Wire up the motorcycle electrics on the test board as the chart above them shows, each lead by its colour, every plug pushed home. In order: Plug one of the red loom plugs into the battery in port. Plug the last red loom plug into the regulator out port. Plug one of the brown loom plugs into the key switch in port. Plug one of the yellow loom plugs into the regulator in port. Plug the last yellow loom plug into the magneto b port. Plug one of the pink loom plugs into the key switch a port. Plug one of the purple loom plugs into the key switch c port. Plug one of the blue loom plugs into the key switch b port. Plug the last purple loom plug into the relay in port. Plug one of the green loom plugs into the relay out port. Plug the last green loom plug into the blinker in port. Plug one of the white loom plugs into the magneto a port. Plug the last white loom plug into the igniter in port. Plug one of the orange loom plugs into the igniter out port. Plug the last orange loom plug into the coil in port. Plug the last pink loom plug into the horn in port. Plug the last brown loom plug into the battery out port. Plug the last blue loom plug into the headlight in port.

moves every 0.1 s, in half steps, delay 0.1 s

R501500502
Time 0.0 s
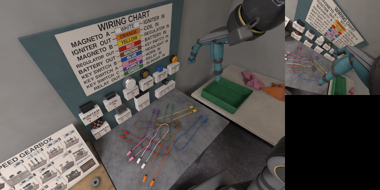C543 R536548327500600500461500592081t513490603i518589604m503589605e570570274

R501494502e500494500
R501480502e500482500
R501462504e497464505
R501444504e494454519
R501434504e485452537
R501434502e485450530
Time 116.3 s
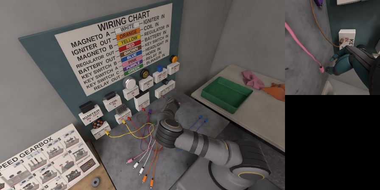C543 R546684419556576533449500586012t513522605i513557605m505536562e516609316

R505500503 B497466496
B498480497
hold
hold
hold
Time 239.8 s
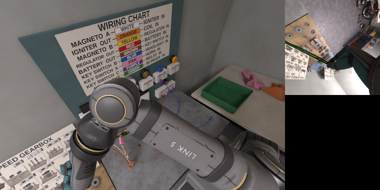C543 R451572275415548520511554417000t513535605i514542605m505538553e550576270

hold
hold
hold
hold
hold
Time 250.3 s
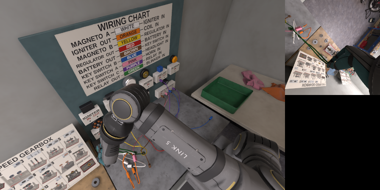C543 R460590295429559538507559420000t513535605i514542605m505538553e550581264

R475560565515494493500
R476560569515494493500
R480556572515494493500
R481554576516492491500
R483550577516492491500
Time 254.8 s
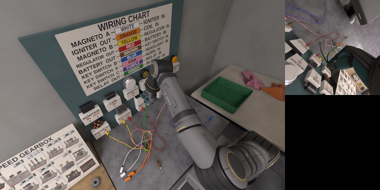C543 R491604362435551556530585457000t513535605i514542605m505538553e538585277

R534424474491512524500e526480483
R535422478491512524500
R539422483491512524500e532470489
R540422487490512522500e544458492
R541424491490510522500e547456495
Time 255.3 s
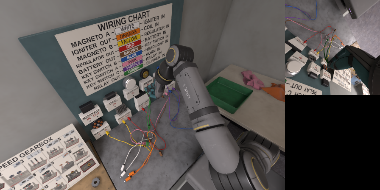C543 R497589357432544559511586450000t513535605i514542605m505538553e543580274

R540426495490510522500
R540430499492510520500
R534436501494508519500
R528446503495506516500
R522456503496504512500e523480505
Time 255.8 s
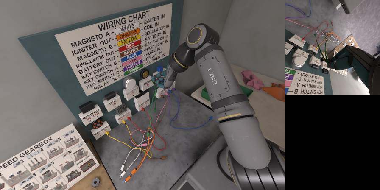C543 R505574355431537562495583445000t513535605i514542605m505538553e551573274

R516472503496504508500e520484502
hold
hold
hold
hold
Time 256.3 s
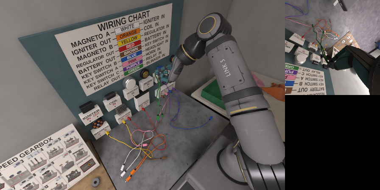C543 R508568355430534563489581443000t513535605i514542605m505538553e554570274

hold
hold
hold
hold
hold
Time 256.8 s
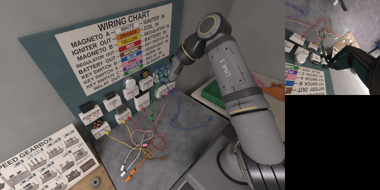C543 R508568355430534563489581443000t513535605i514542605m505538553e554570274

hold
hold
hold
hold
hold
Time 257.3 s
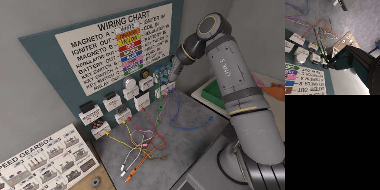C543 R508568355430534563489581443000t513535605i514542605m505538553e554570274

hold
hold
hold
hold
hold
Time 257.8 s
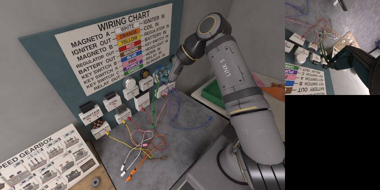C543 R508568355430534563489581443000t513535605i514542605m505538553e554570274

hold
Ri506471482
hold
hold
hold
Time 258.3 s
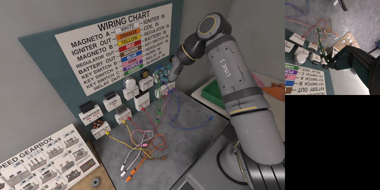C543 R508568355430534563489581443000t513535605i514542605m505538553e554570274

hold
hold
hold
hold
hold
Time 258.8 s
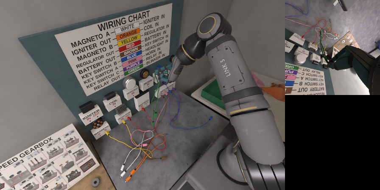C543 R508568355430534563489581443000t513535605i514542605m505538553e554570274

hold
hold
hold
hold
hold
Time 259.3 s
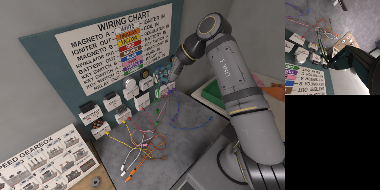C543 R508568355430534563489581443000t513535605i514542605m505538553e554570274

hold
hold
hold
hold
hold
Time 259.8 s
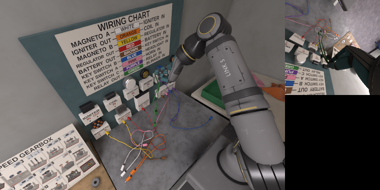C543 R508568355430534563489581443000t513535605i514542605m505538553e554570274

hold
hold
hold
hold
hold
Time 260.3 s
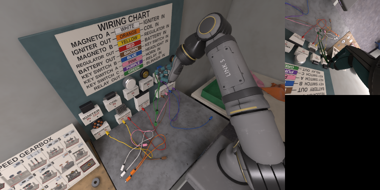C543 R508568355430534563489581443000t513535605i514542605m505538553e554570274

hold
hold
hold
hold
hold
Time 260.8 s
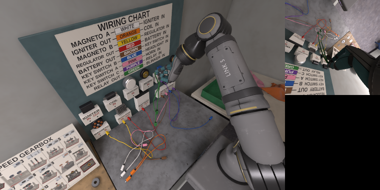C543 R508568355430534563489581443000t513535605i514542605m505538553e554570274

hold
hold
hold
hold
hold
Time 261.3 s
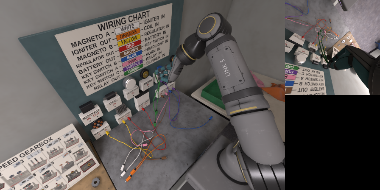C543 R508568355430534563489581443000t513535605i514542605m505538553e554570274

hold
hold
hold
hold
hold
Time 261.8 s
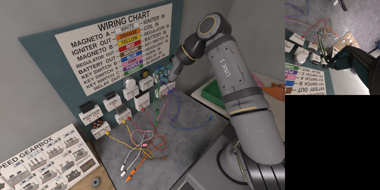C543 R508568355430534563489581443000t513535605i514542605m505538553e554570274

hold
hold
hold
hold
hold
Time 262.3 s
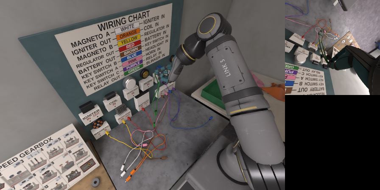C543 R508568355430534563489581443000t513535605i514542605m505538553e554570274

hold
hold
hold
R511502509501502497500
R523504513501504496500
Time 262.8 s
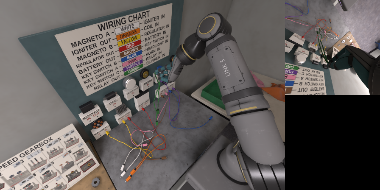C543 R508568355430534563489581443000t513535605i514542605m505538553e554570274

R538506519502506493500
R548508524503508491500
R556512530504510488500
R564514536504512486500
R572516539503514484500
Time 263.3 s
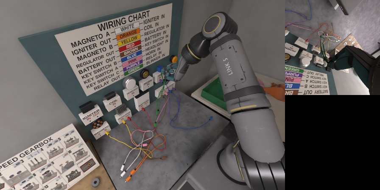C543 R515570358434537566491583445000t513535605i514542605m505538553e553570275

R578516546503516482500
R585520552504518480500
R589522559503518478500e494490527
R593524564503520476500e496488533
R597526569502520474500
